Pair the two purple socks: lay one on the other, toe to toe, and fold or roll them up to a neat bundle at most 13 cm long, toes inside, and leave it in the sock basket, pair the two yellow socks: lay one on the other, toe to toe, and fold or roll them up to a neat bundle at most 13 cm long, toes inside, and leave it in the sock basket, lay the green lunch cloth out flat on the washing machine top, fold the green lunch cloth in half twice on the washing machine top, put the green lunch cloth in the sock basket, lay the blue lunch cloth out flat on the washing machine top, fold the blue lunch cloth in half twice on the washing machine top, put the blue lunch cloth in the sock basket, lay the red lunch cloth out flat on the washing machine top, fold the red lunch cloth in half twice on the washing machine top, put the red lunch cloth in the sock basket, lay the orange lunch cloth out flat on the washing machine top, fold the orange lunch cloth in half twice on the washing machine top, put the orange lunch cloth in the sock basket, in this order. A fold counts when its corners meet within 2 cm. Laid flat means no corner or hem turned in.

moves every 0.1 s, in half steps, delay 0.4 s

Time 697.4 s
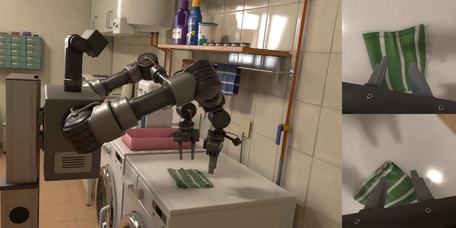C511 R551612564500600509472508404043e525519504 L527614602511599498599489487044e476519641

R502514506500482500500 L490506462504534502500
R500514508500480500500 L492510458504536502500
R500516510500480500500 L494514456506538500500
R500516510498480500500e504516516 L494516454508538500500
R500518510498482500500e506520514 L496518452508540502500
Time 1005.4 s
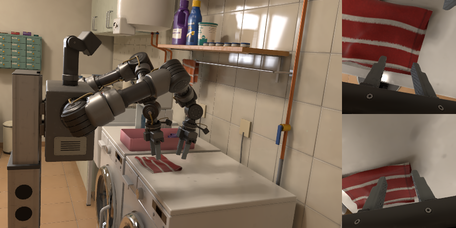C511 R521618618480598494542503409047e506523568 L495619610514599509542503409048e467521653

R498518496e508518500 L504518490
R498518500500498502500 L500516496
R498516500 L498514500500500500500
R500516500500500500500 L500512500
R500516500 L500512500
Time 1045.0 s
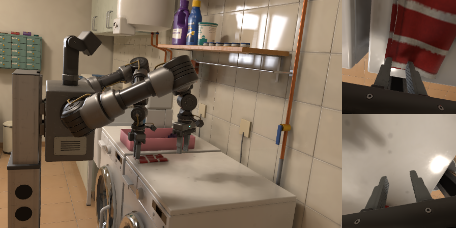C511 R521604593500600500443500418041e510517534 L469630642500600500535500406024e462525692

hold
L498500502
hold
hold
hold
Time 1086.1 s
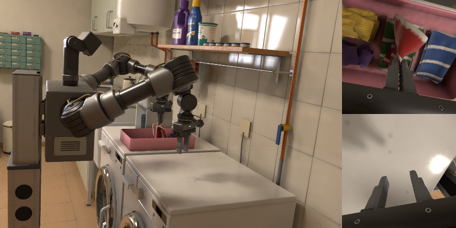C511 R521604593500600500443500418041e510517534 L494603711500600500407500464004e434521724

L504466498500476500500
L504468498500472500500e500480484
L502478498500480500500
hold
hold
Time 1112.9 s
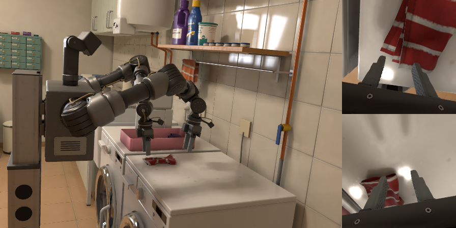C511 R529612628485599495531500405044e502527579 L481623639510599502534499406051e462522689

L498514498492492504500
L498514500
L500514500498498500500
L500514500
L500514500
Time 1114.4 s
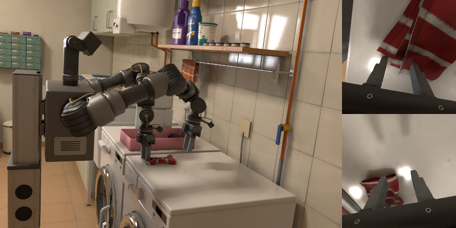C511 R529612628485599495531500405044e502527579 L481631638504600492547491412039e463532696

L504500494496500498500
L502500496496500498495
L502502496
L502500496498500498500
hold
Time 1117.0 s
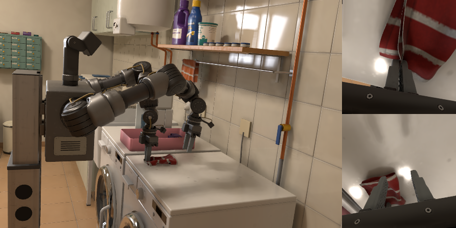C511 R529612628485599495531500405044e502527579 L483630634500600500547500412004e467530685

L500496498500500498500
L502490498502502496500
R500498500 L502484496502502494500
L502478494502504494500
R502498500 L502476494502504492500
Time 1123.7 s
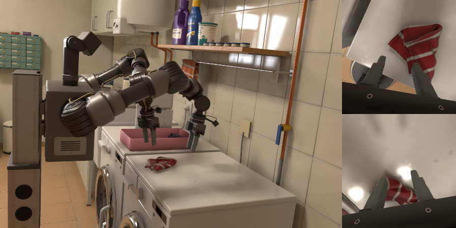C511 R532608621485599494528499404044e503524575 L485608633516599506564494423050e459514683

L500500510498490500500
L500500514498486502500
L500500518498480502500e494498514
L502502520496476502500e494498514
L502500524496472502500e494502520
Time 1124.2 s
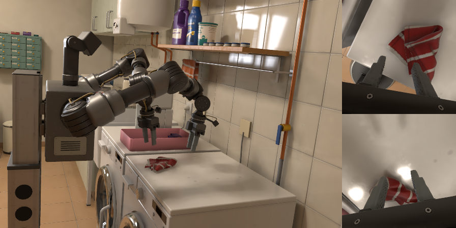C511 R532608621485599494528499404044e503524575 L485608633516599506566494425050e459514683

L502500526496470504500e494506524
L500502530496468504500
L502502532496466504500
L502502532496464504500
L502502532494462504500
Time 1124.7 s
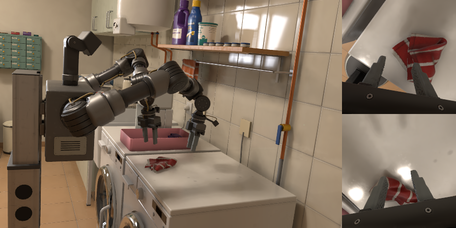C511 R532608621485599495528499404044e503524575 L485608639513599506580494440050e458515688

L502502532494462504500
L502502534496462504497
L502502532496464504500
L502502532496464504500
L502500530496466504500
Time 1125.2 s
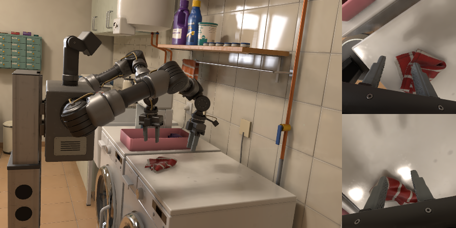C511 R532608621485599495528499404044e503524575 L486609647507600505595495468050e456517696

L502500528496468504500
L500502524496472502500e488504520
L500502522496474502500
L500500518498478502500
L502500516498482502500
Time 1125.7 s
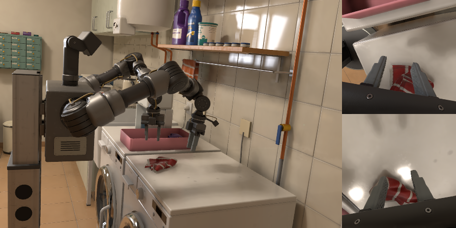C511 R532608621485599495528499404044e503524575 L487609655503600503600497499047e454520703

L502502510498488502500
L500500506498492502500
L500500502500496500500
hold
hold
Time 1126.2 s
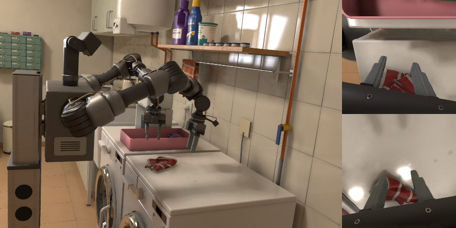C511 R532608621485599494528499404044e503524575 L487610659501600501598499518047e452521706

hold
R498500498500502498500
R496500494500504498500
R494500488500510498500 L498502496
R492502484500514498500 L498504492
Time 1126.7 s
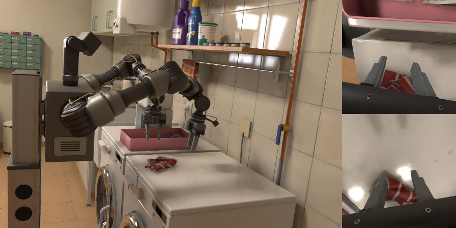C511 R532608621485599495528499404044e503524575 L487610660500600500598500521047e451522707

R490502480500518496500e512490468 L500504490
R488502478498522496500 L500504490
R486502474498526496500 L500506488
R482504472498528496500 L498508486
R482504470498530494500 L500508484
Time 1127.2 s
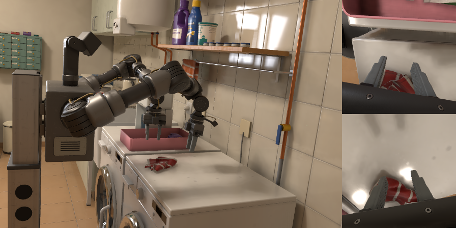C511 R531608618487599496519498402044e506523569 L487610659500600500598500521047e452522706

R480504472498532494500 L498508484
R478504472500534494500 L498510482
R476504472500532496500 L498510482
R476504474498532496500 L500510482
R476504476498532496500 L500510482
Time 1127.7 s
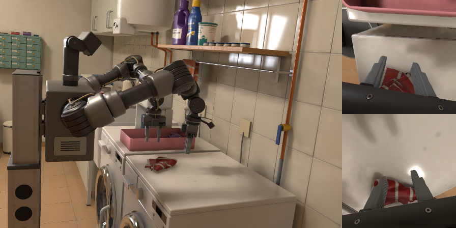C511 R527609611491600497493496400044e509522558 L487612656500600500598500521047e454523704

R476504482498532496500 L498512480
R474504484500530496503 L498512480
R474506486500528496500 L498512480
R472508488500528498504 L498510480
R470510488500532498500e502500488 L498510480
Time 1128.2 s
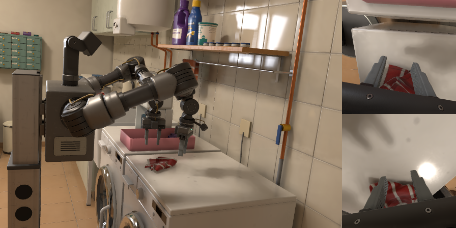C511 R521610605495600498465496406044e512523548 L487615651500600500598500521047e457525701

R466510490500534498500e498494490 L500510480
R464512488500536498500e500496490 L500510482
R464514486500536498503 L498510482
R464514486500536498500 L498510482
R464514486500536498500 L498510482
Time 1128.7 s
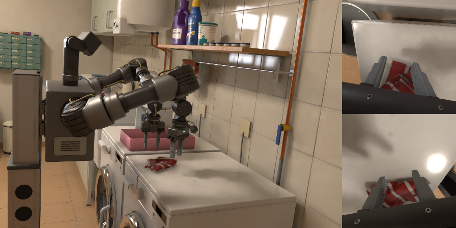C511 R513612602497600499441498419048e513524544 L486618646500600500598500521047e460527697

R464514486500534500500 L500508484
R466514488500534500500 L498508486
R470514488500530500500 L498508488
R472512490500528498503 L500506490
R476510492500524498500 L500504492
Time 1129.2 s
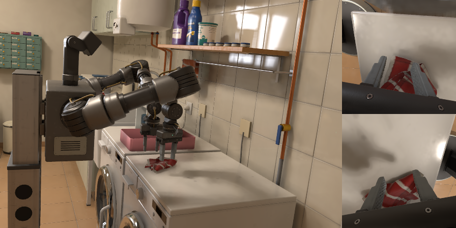C511 R504616599499600500419499442051e514526542 L486620641500600500598500521047e463528694

R480508492500520500504 L500504492
R486506494500514500500 L498504494
R490504496500508500500
hold
hold
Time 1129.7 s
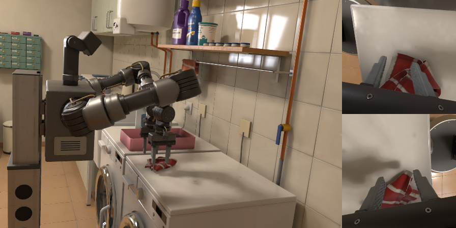C511 R498619596500600500408500462055e515528542 L486622639500600500598500521047e464530692

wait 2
R500500504500496500497 L500498502
R502498510500490500496 L498494508
R504494518500482500500 L496490516e488486512
R504490524500476500496e492486518 L494488524
R504488530500468500500 L494484530
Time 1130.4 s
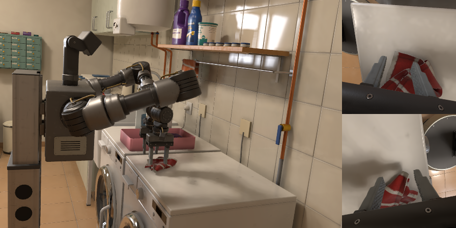C511 R496620596500600500406500465055e515528542 L486622639500600500598500521047e465530691

R506488536500464500500 L494480536
R506490540500462500500 L492480538
R506492540500462500496 L492478540
R504494538500464498500 L492476542
R502494538500468498500 L490476542
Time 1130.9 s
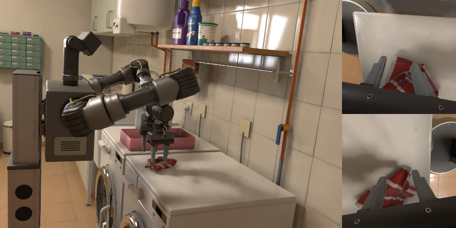C511 R497618601500600500415500447048e513526547 L485619644500600500598500521047e461527697

R500498538500470500500 L490478540
R498502540500472500497 L492480538
R496506544500472500500 L494484534
R496506548502470500500 L494486528
R494508548502470500500 L496488522
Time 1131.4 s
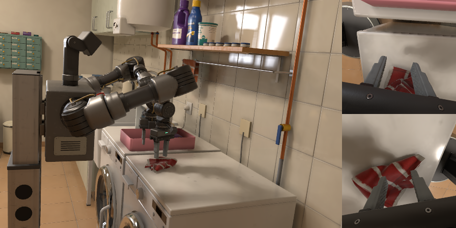C511 R499616611500600500436500423044e511525556 L482614654500600500598500521047e453523706

R494510546500472500496 L496492514
R494512542500476500500e482502544 L498498508
R496512538500480500500 L498500504
R498512528500486498500
R498514518502490498500
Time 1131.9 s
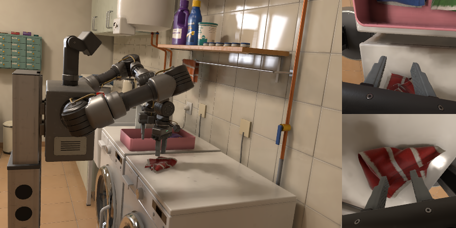C511 R498618623500600500457500409037e508526567 L481610662500600500598500521047e449522711

R498516508 L500500500
R500518502500498500500 L500500500
R500520500 L500500502
R500522500
R498522500 L498500502
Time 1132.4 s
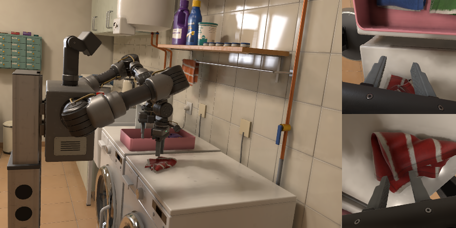C511 R497621630500600500471500404037e506528574 L481610662500600500598500521047e448522711

R500522500
R500518498
R500512500
hold
R500500500500500500497
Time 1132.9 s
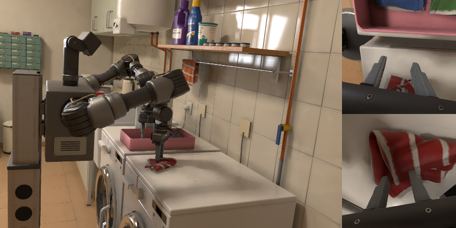C511 R497626631500600500471500404037e506531575 L481610663500600500598500521047e448522711

hold
R500500498500500500490
L500500502
hold
hold
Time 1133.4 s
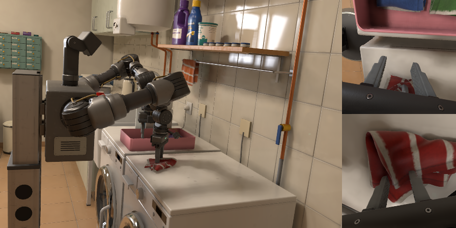C511 R497628631500600500471500404034e507533575 L481610663500600500598500521047e448522711

R500500500500500500490
R500500500500500500490
R500500498
hold
R500498498500500500492
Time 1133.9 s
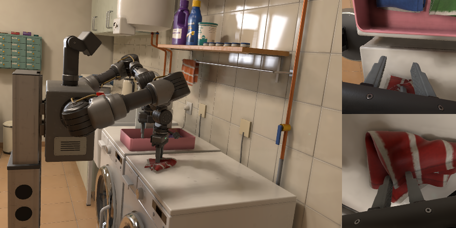C511 R497628630500600500471500404018e507533575 L481610663500600500598500521047e448522712

R498498500500500500492
R498500500500500500495
hold
R500500498
hold
hold
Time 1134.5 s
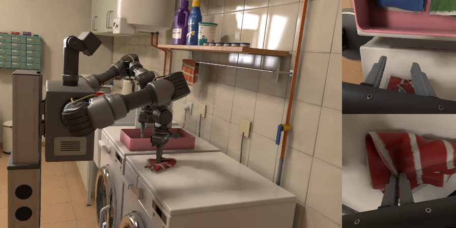C511 R497628630500600500471500404005e507533575 L481610663500600500598500521047e448522712

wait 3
R500498500500498500500
R502494500500494500500
R504490498500488500500
R504486496500482500500 L500498500500498500500
R506484496500476500500
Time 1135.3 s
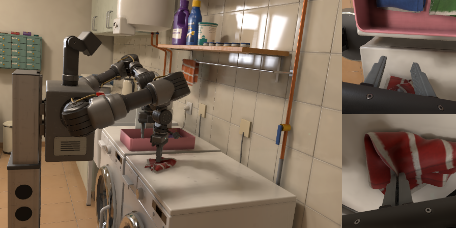C511 R497628630500600500472500404002e507533575 L481610663500600500598500521047e448522712

R506480496500472500500 L502500500500498500500
R508478494500468500500 L502500500500498500500
R510476494500466500500 L502500498500496500500
R510478492500466500500 L502500498500496500500
R510478492500464500500e492472490 L502500498500496500500
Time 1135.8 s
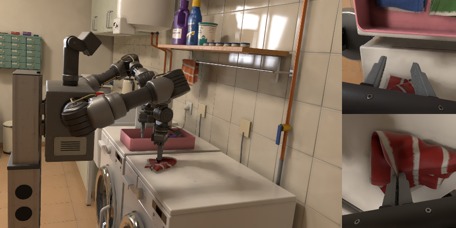C511 R498625629500600500488500401002e506530574 L481610663500600500598500522047e448522712

R510480492500464500500 L502500498500496500500
R510482494500466500500 L502500498500496500500
R514484492500466500500 L504500498500496500500
R516486490500466500500 L504500498500496500500
R518486488500464500500 L504500498500496500500
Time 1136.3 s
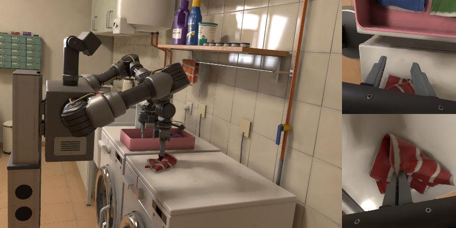C511 R500619627500600500519500402002e505523571 L481610663500600500597500526047e448522711

R520486486500462500500 L504498498500496500500
R522488484500460500500 L504498498500494500500e500494494
R522488484500460500500 L504500498500494500500
R524490484500460500500 L504500498500496500500
R524492484500462500500 L504500498500496500500
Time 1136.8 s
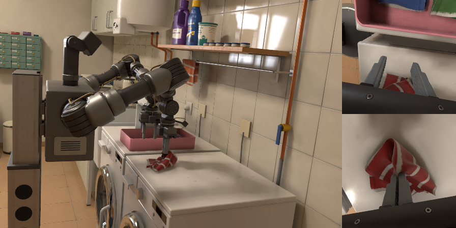C511 R505615625500600500548500412002e504520568 L482610662500600500596500529047e449522711

R524494484500462500500 L504500498500496500500
R522494484500464500500 L504500498500494500500
R520498484500466500500e498488488 L504500496500494500500
R518500486502468500500e498490488 L506502494500494500500
R518504486502468500500 L510504492500494500500
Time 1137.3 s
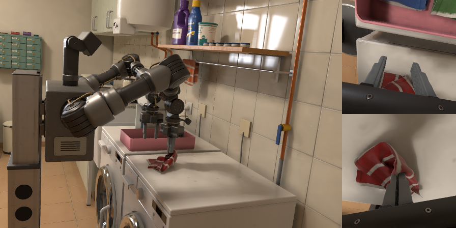C511 R511613621500600500575500434002e504517564 L484610662500600500594500533047e449522710

R518506486502468500500 L512504490500494500500
R520506488504470500500 L512506488500492500500
R518508488504470500500 L514506486500492500500
R518508488506472500500 L516508486500492500500
R516510488506472500500 L516510484500492500500
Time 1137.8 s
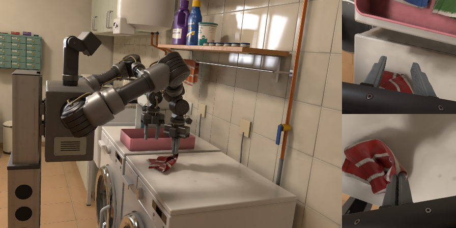C511 R515614617500600501591501458002e504515560 L485610660500600500592500538047e451522708

R518510488506472500500 L516512482500490498500
R516510488506472502500 L518510480500490498500
R516510488506472502500e518520476 L518510482500492500500
R514510488504472500500e518520478 L518510482500492500500
R516510490504470498500 L518512482500492500500
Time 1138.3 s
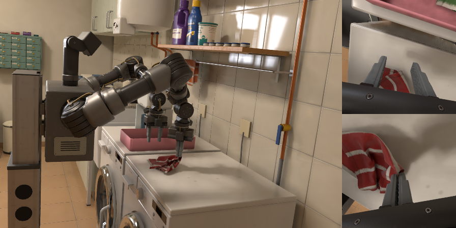C511 R520616614499600506598502483002e506516556 L489613656500600500589500545047e455524704

R516510492506468498500e512516480 L518512482500492500500
R516514490508466498500e516524476 L516510484500492500500
R518514488508464498500e514520474 L516510482500492500500
R518514488508464498500e510514482 L514508484500494500500
R516514490506466498500e512520480 L512508486500494500500
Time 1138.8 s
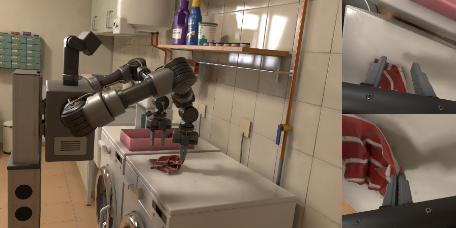C511 R524618612497600509600502506002e509519551 L494615652500600500586500551047e459526700

R514512492506470498500e514526478 L510506490500494498500
R512510494506474498500e512522482 L508506492
R510508494504482498500 L506504494500498500500
R506504498504488498500 L504502494
R502502498502494500500
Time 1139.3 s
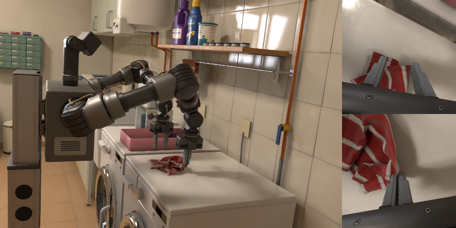C511 R528622609495599515592499538002e513526544 L497618648500600500582500557047e462529695

L500500500
hold
hold
hold
R500500500 L504502498500496500497
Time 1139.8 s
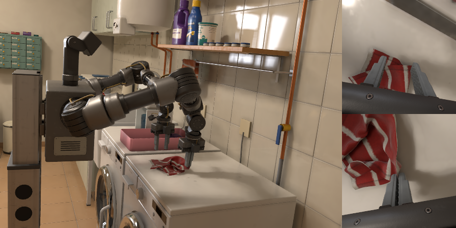C511 R530623608494598517588497547002e514527543 L498618647500600500582500557047e463529693

L508504494500494500500
L512506490500492500500
L516508488500488500500
L520510486500486500500
L522510484500484500500
L522510486500486498500
L520510486500486498496
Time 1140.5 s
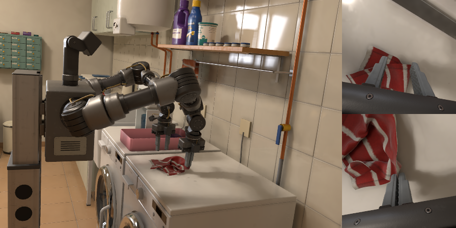C511 R530623608494598516588498547002e514527543 L500619646500600500579500561044e465531691

L516508490500490500500
L512504492500492500500
L506502496
hold
hold
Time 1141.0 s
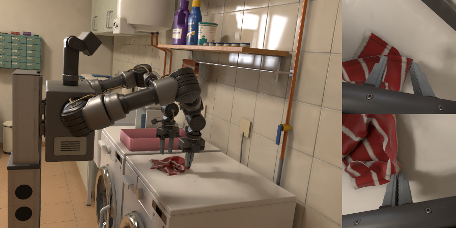C511 R530623608494598516588498547002e514527543 L506622642500600500571500571040e468534686

hold
hold
hold
L500502500500498500500
L500504500498494502500
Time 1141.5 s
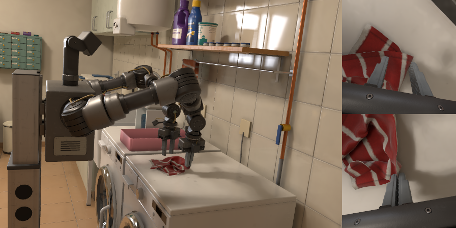C511 R530623608494598516588498547002e514527543 L507623642500600500569500572040e468534686

L500508500498490502500
L502510498496486502497
L502512498496486502500
L502514498496486504500
L500514500498488502500
L500514500498490502500e502506500
L500512500
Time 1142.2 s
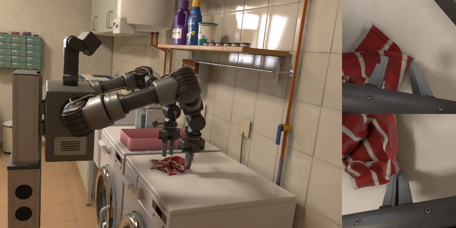C511 R530623608494598516588498547002e514527543 L507624641499600498563502577037e469537687

L500512500
L500514498
L500514500
L500510500
L500506500
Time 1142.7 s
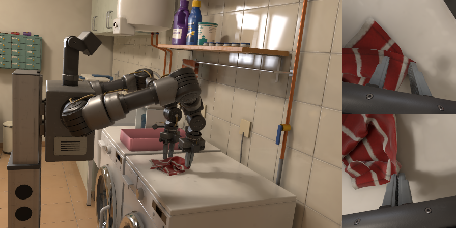C511 R530623608494598516588497547002e514527543 L507628641497600496557505582037e469539687

hold
L500500500502500500495
L500500502500500500500
L500500502500500500490
L502500504498500500490
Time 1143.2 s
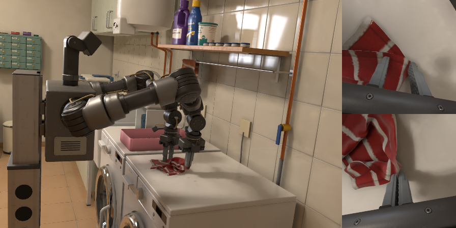C511 R530623608494598516588498547002e514527543 L507630641497600496557505582037e470541687

L502500504498500500497
L502500504498500502490
L502500504498500502497
L504500506498500502506
L504500506
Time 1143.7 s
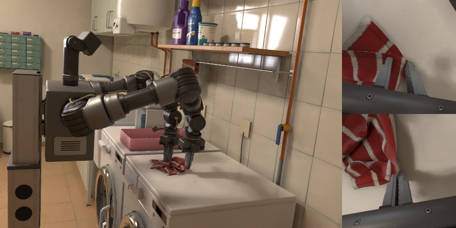C511 R530623608494598516588498547002e514527543 L507630642497600496557505582026e470541687

L502500504498500500494
hold
L500500502
hold
hold
